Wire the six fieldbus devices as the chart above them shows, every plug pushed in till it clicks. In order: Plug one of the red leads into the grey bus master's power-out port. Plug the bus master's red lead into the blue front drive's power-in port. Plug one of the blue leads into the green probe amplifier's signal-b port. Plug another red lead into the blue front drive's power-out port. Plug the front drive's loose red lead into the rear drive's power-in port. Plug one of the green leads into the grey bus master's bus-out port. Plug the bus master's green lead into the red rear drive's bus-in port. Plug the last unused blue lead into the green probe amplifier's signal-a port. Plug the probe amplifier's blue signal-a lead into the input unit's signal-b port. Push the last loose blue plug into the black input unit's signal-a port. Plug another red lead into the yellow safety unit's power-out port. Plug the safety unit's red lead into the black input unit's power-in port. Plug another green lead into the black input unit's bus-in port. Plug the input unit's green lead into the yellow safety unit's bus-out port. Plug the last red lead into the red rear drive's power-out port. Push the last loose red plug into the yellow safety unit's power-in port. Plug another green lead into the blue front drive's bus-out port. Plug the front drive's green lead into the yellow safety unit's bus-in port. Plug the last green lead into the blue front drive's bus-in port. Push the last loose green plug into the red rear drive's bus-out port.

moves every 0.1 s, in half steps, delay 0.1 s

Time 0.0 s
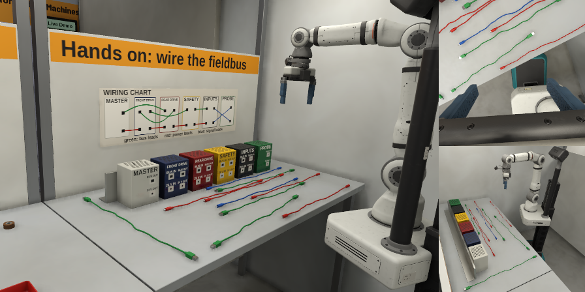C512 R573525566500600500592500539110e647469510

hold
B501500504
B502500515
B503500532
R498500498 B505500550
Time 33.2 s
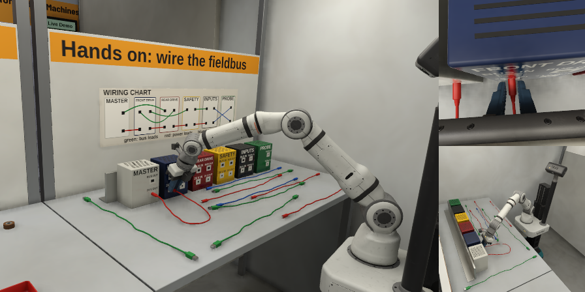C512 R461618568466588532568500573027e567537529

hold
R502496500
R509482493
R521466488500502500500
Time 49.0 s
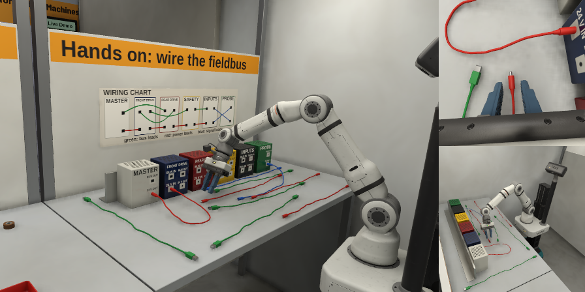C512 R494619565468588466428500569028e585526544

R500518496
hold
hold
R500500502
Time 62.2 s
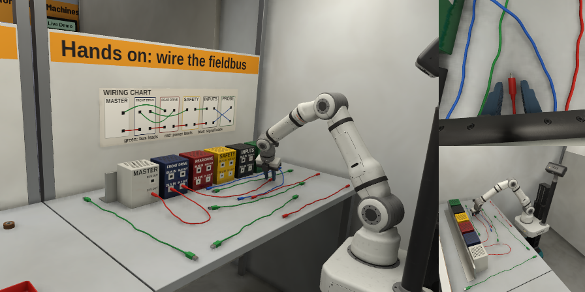C512 R570625647524588541586500449027e604524560

R500506500
R500506500
R500500500
hold
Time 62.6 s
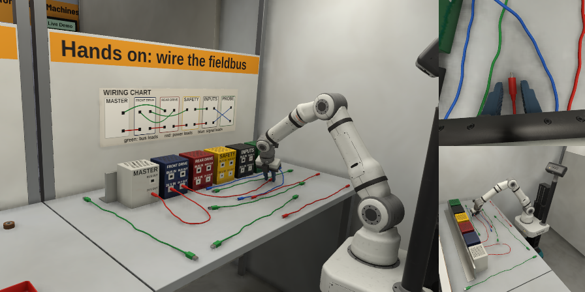C512 R570626647524588541586500449028e603524561

hold
hold
hold
hold
R500500500500500500472
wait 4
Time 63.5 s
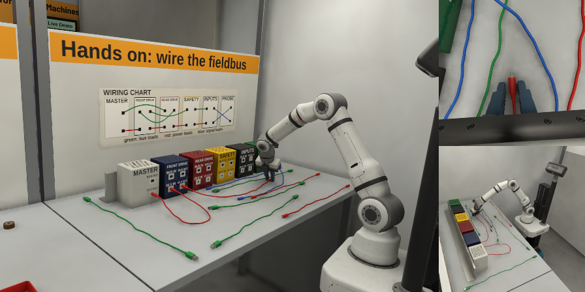C512 R570626647524588541586500449012e603524561

R502500500
hold
hold
R498478496
R493456491500498500500
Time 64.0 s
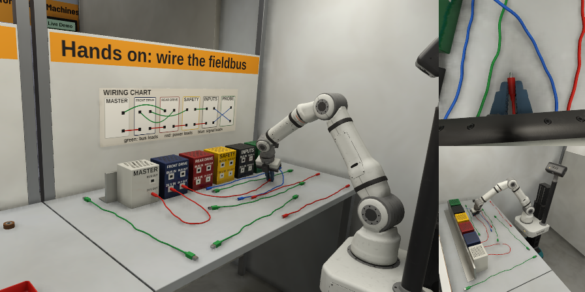C512 R570624647524588541586500449010e604524560

R480440476500490500500
R467438461498480500500
R450448440500472500500
R439464427500468500500
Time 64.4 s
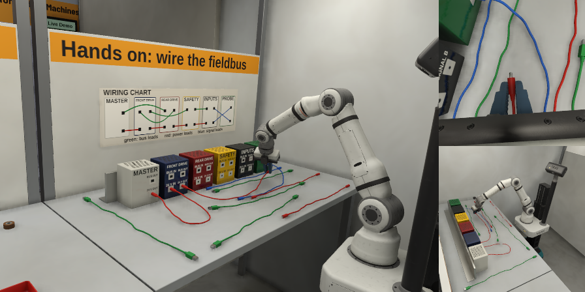C512 R563612638518588544592500462010e607518550

R432480421500464500500
R432492421498462500500
R436498423498462500500
R437500427500462500500
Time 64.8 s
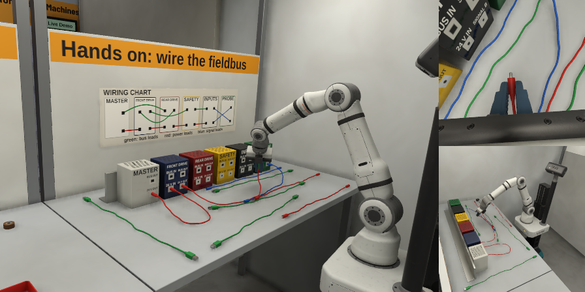C512 R548609621506588547599500489010e607514540

R439502427500462500500
R439502429498462500500
R439502429498462502500
R441502431500462502500
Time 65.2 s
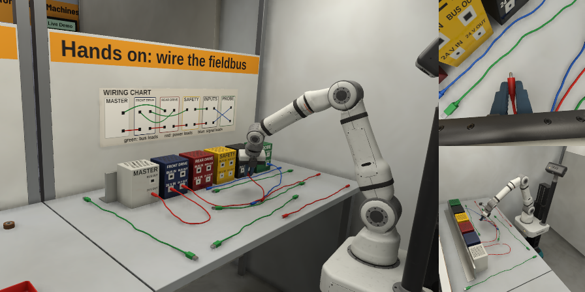C512 R535610605492588546598500518010e607512534

R439500431500462500500
R435502431498462500500
R429506433498462500500
R425508434500464500500
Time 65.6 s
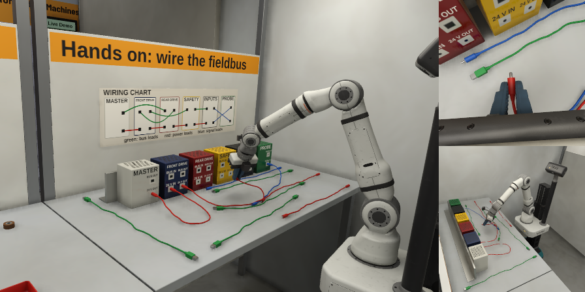C512 R520610590479588542589499545010e604512530

R416514444500464502500
R411520459500464502500
R420524494500470500500
R434526525500476500500
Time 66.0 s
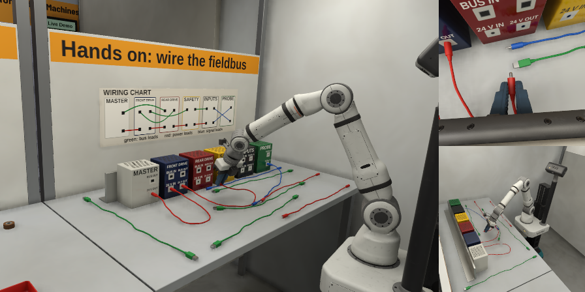C512 R502614582469588536575499566010e595516530

R447522542500482502500
R457512541500488502500
R468504532
R478502524
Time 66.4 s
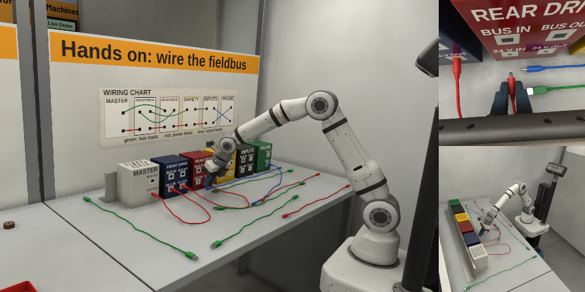C512 R492618590466588532568500573010e587522537

R489500513
hold
hold
R500500500
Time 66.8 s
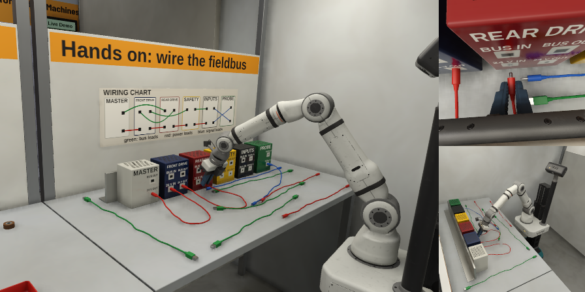C512 R491618592465588532568500573010e586524538

hold
R498500502
R494500506
R489500509
R487500513
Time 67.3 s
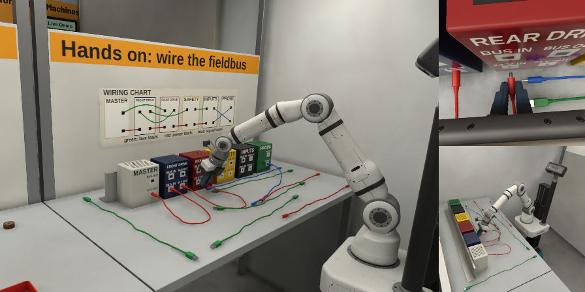C512 R489618593466588532568500573010e585525538

R487498515
R485498515
R485500515
R485500515
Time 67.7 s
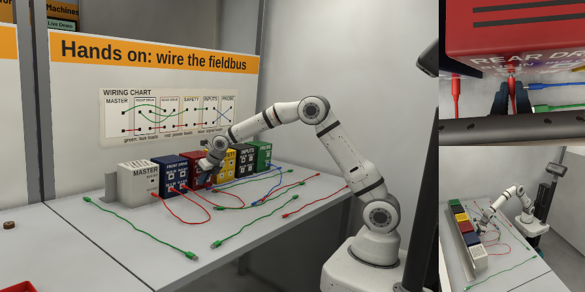C512 R487618595467589532568500573010e583527540

hold
R491500509
R489500511
R487500511
R487500513
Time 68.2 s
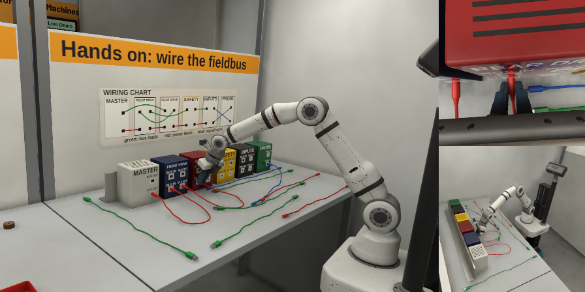C512 R487618595467589531568500573010e582527540

R485500515
hold
hold
R498502502502500502500
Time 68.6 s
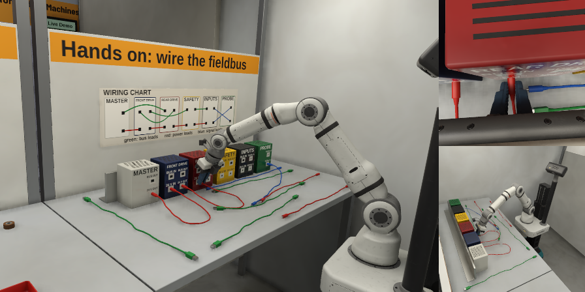C512 R487618595468590531568500573010e582528541

R498500502504500504519
hold
R498500502
hold
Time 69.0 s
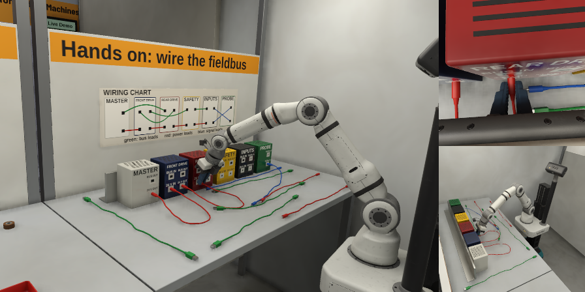C512 R486618595466589532568500573018e582527540

hold
hold
R502496498
R509482491
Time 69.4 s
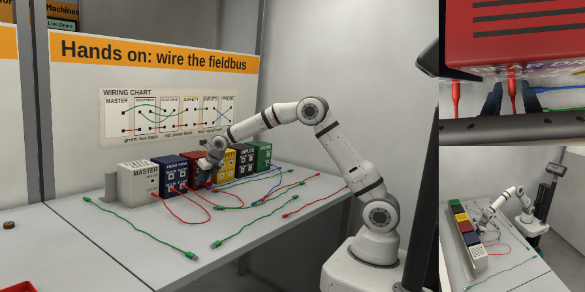C512 R486618595466588532568500573029e583527540

R517466485500498500500
R523462484500488500500
R523470488502476500500
R521480494502468500500
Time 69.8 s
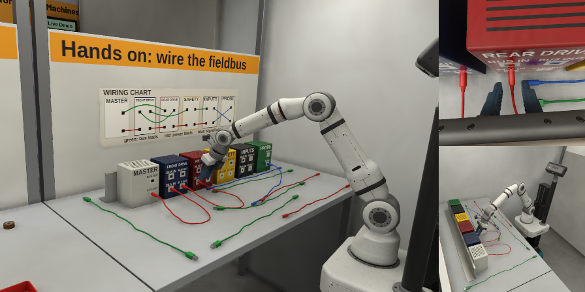C512 R491611592463588529561499579029e589522537

R516486497500464498500
R518492499500464498500
R518498501502464498500
R518500501502462500500
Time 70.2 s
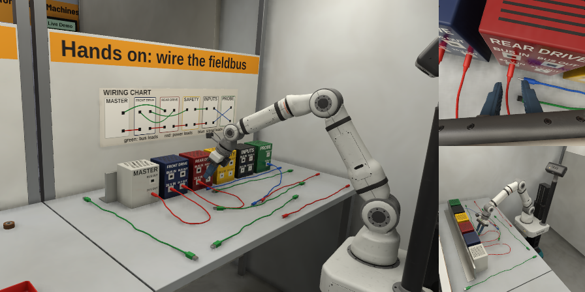C512 R495609592457588519538498593029e594519539

R516502503500462500500
R514504505502462498500
R514506507502462498500
R514506507502464500500
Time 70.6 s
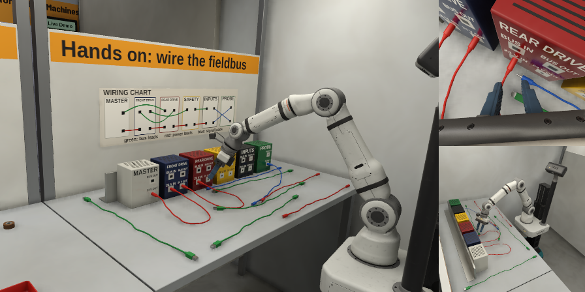C512 R498610593454588507510497599029e595519542

R514506507502464500500
R512508505502462500500
R512510505500462500500
R512510505500464500500
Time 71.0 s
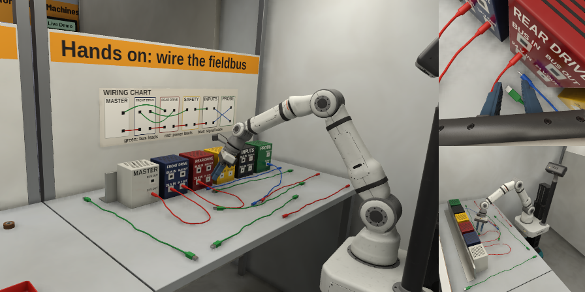C512 R501612594453588495482496598029e595521546

R510508505502464500500
R510510505502462500500
R512514505502462500500
R510514505502464500500
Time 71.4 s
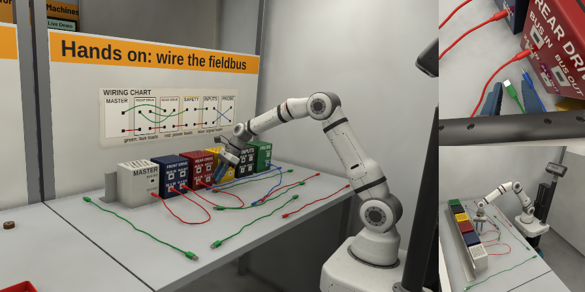C512 R503614595456588483455495589029e594524551

R508514503502464500500
R508516503500462500500
R508520503500464502500
R504524502502470502500
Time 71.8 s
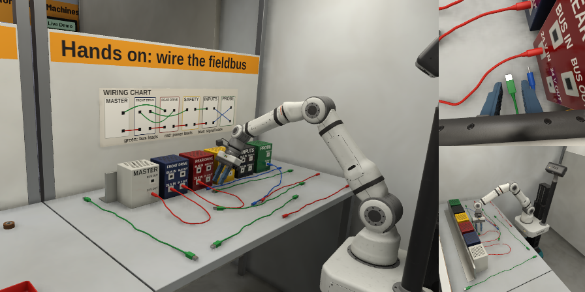C512 R504618596462588472432494573029e591529556

R504524500502476500500
R502516500
hold
R500498500500500500500
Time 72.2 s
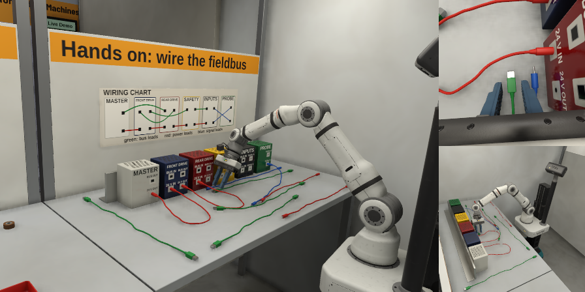C512 R505621596465588469425493565029e589531558

hold
hold
R500504498498504498500
R498508496496510498500
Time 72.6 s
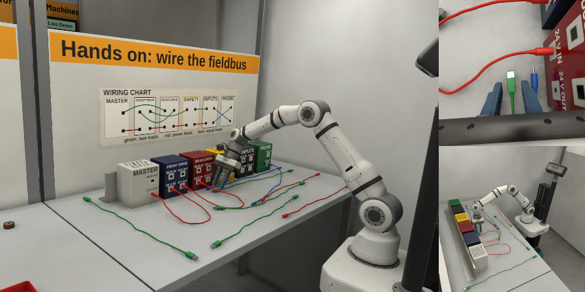C512 R505621596465588469425494566029e589532558

R496510496496514496500
R498508498496516496500
R498508498496514496500
R500510500494512498500
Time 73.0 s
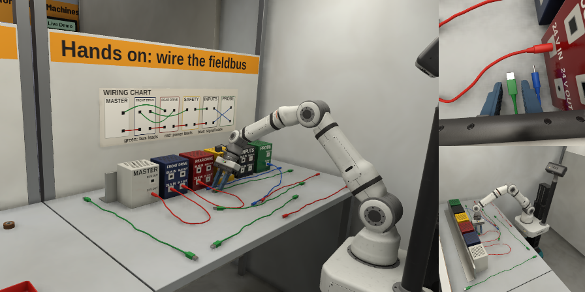C512 R504623596464588470433498574029e588532558

R500510500496508498500
R500510500
R500508498
R500508500
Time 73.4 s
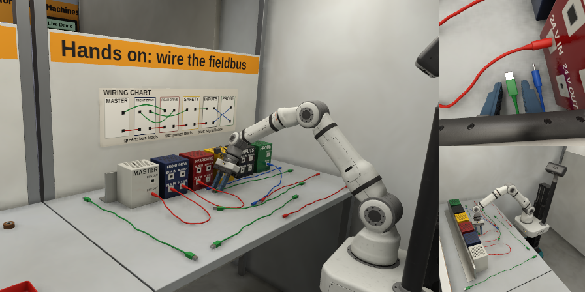C512 R504626595464588469435500576029e588532559

R500506500
R500506500
R500500500
hold
hold
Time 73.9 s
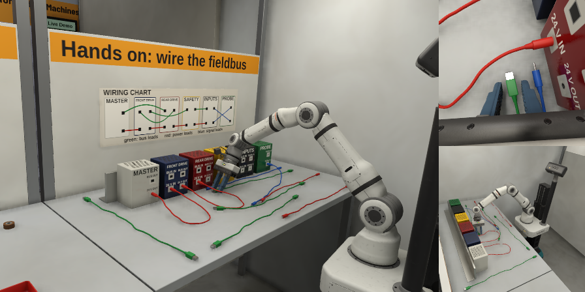C512 R504626595464588469435500576030e587533559

hold
hold
hold
R500500500500500500470
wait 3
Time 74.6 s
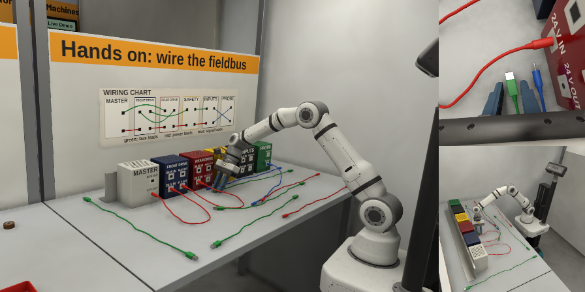C512 R504626595464588469435500576017e587533559

hold
hold
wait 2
R502478498
R504454494
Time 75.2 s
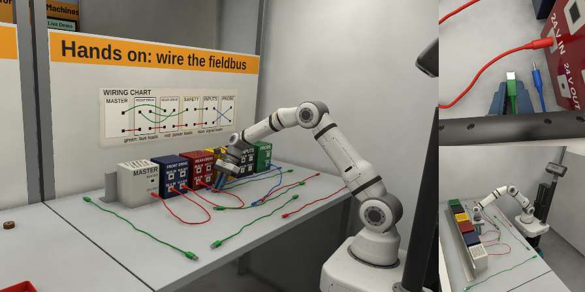C512 R504626595464588469435500576014e588532558

R505432486500504500500
R502422476500512500500
R489422455500522500500
R479430436500530500500
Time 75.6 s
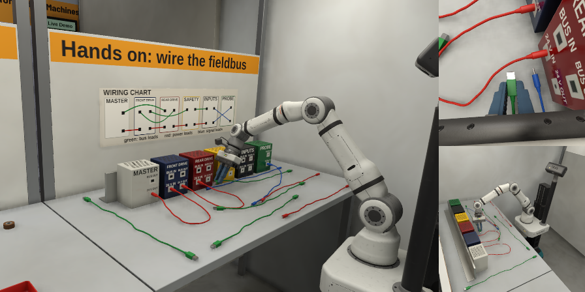C512 R504611591462588472441500580014e594524550

R469448430500536500500
R465464429500538500500
R463478429500538500500
R465484429500536502500
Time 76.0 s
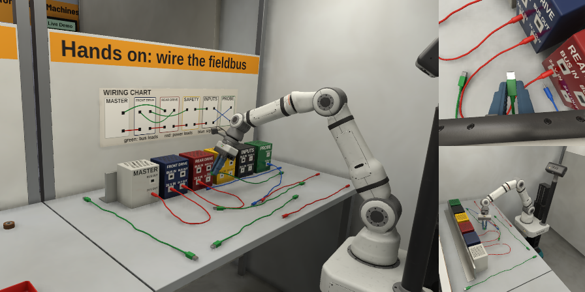C512 R498600576457589483464500593014e597517538

R465488431498536502500
R465490435498538500500
R465492437500538500500
R465490437500538500500
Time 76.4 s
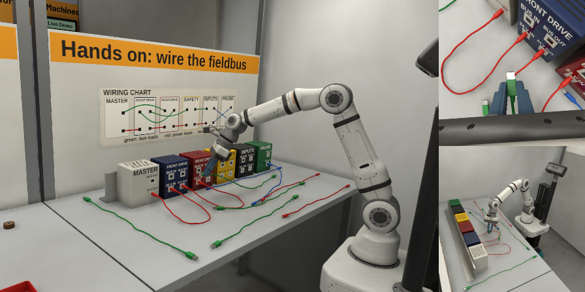C512 R490598561453588496492500600014e598515529

R465490437500538500500
R463492437500538500500
R459494437500538502500
R456496439498538502500
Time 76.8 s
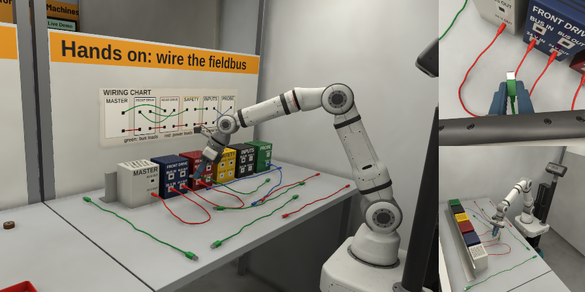C512 R482596547454588510520500598014e594515521

R450500440498538500500
R444502448500538500500
R434514471500538500500
R430526497500538502500
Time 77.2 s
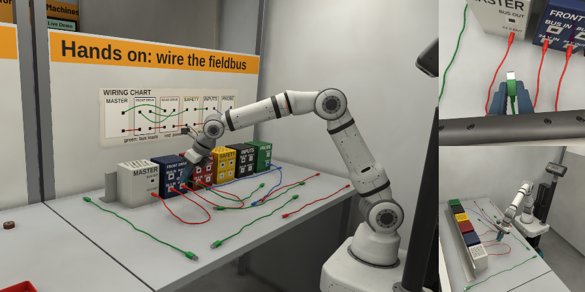C512 R470597535459588522547500588014e582522516

R432534525500534502500
R443532542500526500500
R452522547500516500500
R461514541500508502500
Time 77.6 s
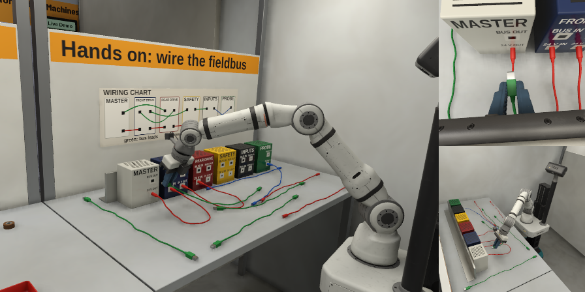C512 R456603541466589531566500575014e567536518

R470506530500504502500
R478502522
R487500511
hold
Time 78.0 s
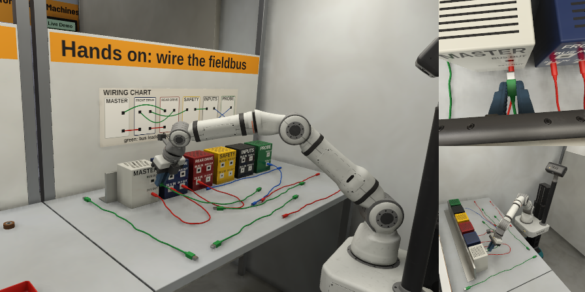C512 R450605547466588532568500573014e562541520

hold
hold
R500500502
R496498504
R489498507
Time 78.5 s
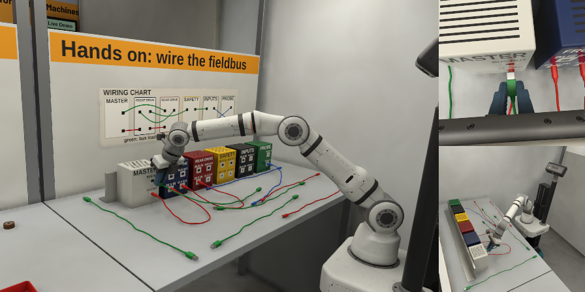C512 R450605548465588532568500573014e562542520

R487500511
R487500513
R487498513
R485498513
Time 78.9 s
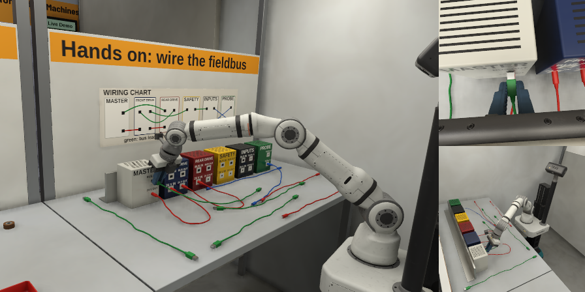C512 R447604550466588532568500573014e559545522

R485500513
R489500511
R489500511
R487500511
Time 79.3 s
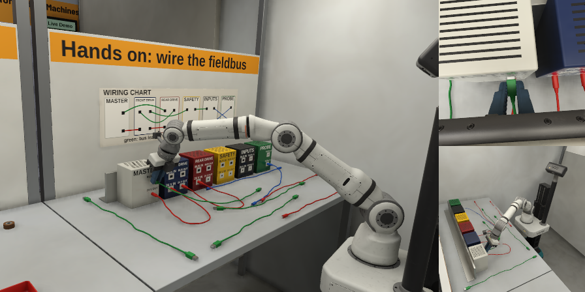C512 R446604551467589531568500573014e557548522

R489500509
R491500509
R489500511
R487500511
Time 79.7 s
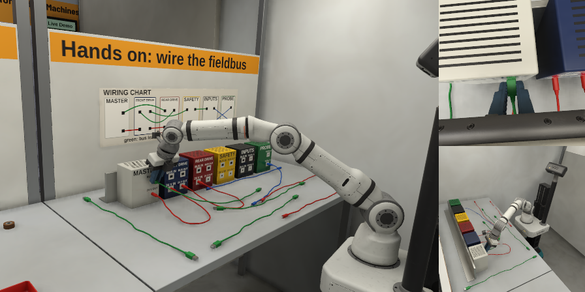C512 R445604552467589531568500573014e556549523

R487500513
R485502513
hold
hold
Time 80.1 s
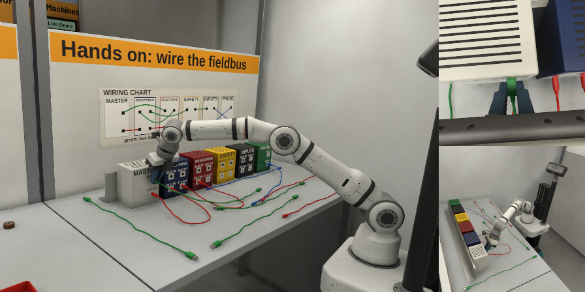C512 R445604552467589531568500573014e556550523

R498502502502500502500
R498502502504498504516
hold
hold
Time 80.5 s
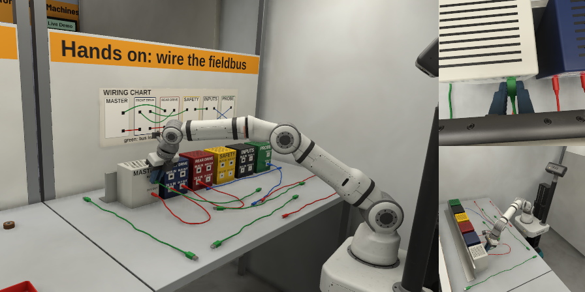C512 R445604552466589532568500573014e557548522

hold
R502498498
R502498498
R502496498
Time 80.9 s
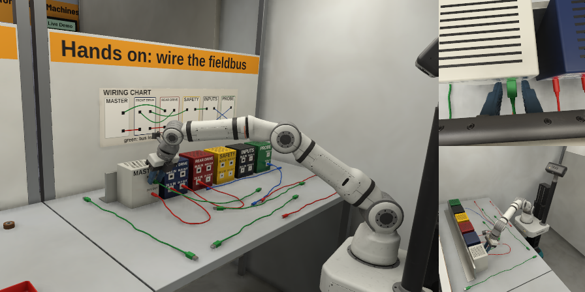C512 R445605552466588532568500573030e557548522

R509480493
R521464486500502500500
R547458491500508500500
R570464507500514500500
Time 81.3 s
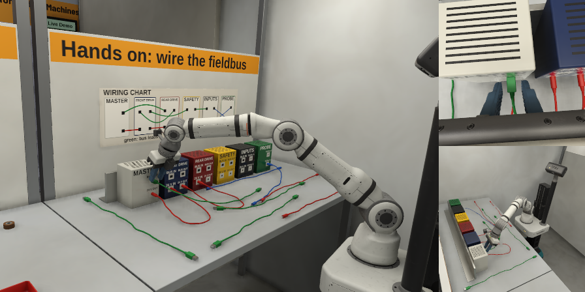C512 R448600550466588532569500573030e562541521

R588478529500522500500
R597496543500528500500
R598510551498532498500
R596514555498536498500
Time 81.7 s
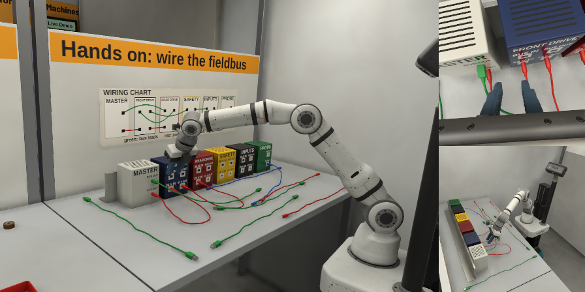C512 R468597557472588538581500559030e576527522

R594516555500538500500
R592516555500538500500
R590516553500538498500
R588516553500538498500
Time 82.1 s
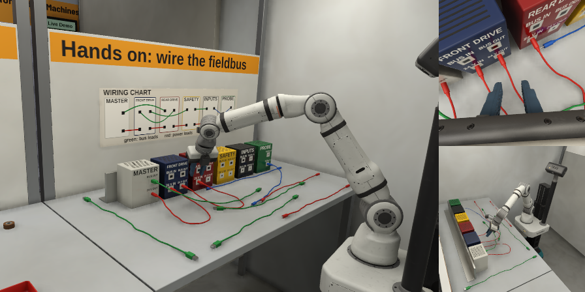C512 R488600569483588544594501534030e586521525

R586514551500540500500
R586514551500540500500
R586516551500538498500
R586516551500538498500
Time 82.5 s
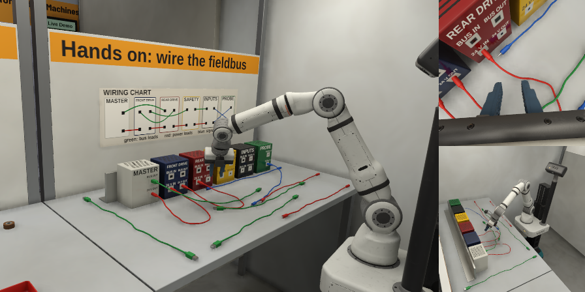C512 R507604581497588547600501505030e592517528

R588514553500538498500
R590516553500538498500
R592520555500538500500
R592522553500536500500
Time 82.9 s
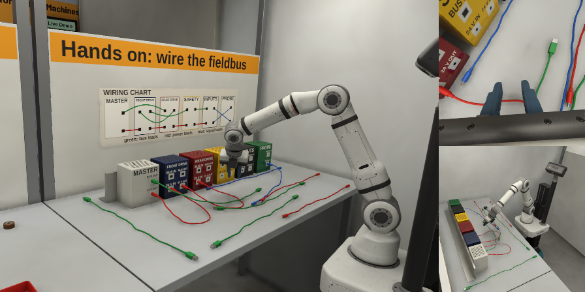C512 R527607592511588545597500477030e598515532

R586526551500530498500
R577530546500526498500
R561534537500520500500
R548538526500516500500
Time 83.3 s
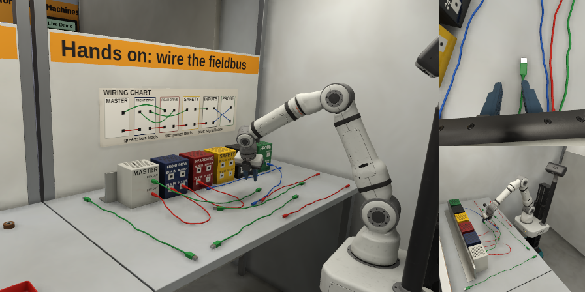C512 R545614603521588542590500456030e601515537

R531538516500512500500
R515534509500506500500
R506518504
hold
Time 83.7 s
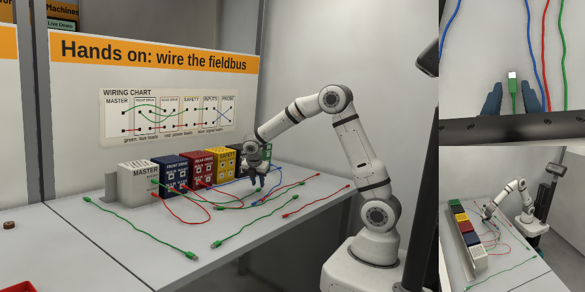C512 R551621607524589540586500449030e600516540

hold
hold
R500502500
R500506500
R498508500
